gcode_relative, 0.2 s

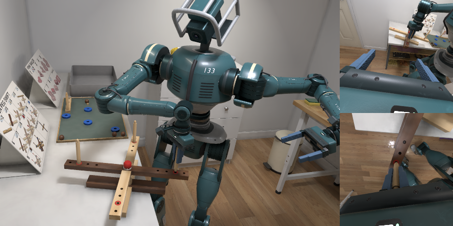R 304 40 168, 0 0 -100, -54 -84 0, 14. L 209 426 302, 49 -79 -37, -85 -53 0, 110. Base. Camera 1141 329 796, -83 -34 -44, -42 90 10

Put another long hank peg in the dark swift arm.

T1 G91 G1 X-0.5 Y0.8 Z-2.2 A0.0 B0.0 C0.0 S0.1
